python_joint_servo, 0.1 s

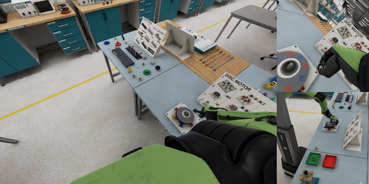R joints -59 73 104 -50 122, 210 -549 105, -5 -5 -100, 50 -87 2, 17, tips 15 31 124, 23 62 125, 6 63 125, -10 43 56. Torso joints 869. Base. Head -22 56. Camera 116 -27 812, 52 -21 -83, -38 -93 0
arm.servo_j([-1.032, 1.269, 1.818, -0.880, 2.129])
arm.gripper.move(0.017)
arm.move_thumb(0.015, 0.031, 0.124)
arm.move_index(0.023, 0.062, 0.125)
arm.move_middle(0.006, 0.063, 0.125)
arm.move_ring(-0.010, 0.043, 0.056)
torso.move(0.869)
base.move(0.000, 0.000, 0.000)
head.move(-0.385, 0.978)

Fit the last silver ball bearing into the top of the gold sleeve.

arm.servo_j([-1.015, 1.300, 1.903, -0.937, 2.084])
arm.gripper.move(0.002)
arm.move_thumb(0.017, 0.048, 0.118)
arm.move_index(0.022, 0.056, 0.123)
arm.move_middle(0.006, 0.054, 0.121)
arm.move_ring(-0.010, 0.042, 0.056)
base.move(0.000, 0.000, -0.001)
head.move(-0.387, 0.978)
